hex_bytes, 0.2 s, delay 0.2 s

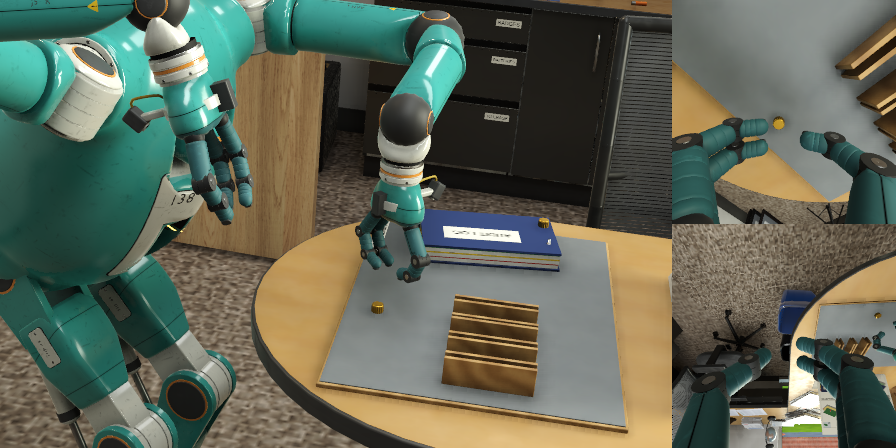R -87 488 1144, 36 93 -8, 18 1 98, 27, tips 0 -23 146, 12 21 147, -12 21 147. L 126 715 1450, 0 100 0, 58 0 -81, 30, tips 0 24 129, 12 -23 131, -12 -23 131. Base. Camera 1521, 3 40 91, 100 -6 0

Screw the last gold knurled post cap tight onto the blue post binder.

800800800800800800C9F8008008008008008008008008007F980589C8038067E5C33800800800800800800800800800800800800
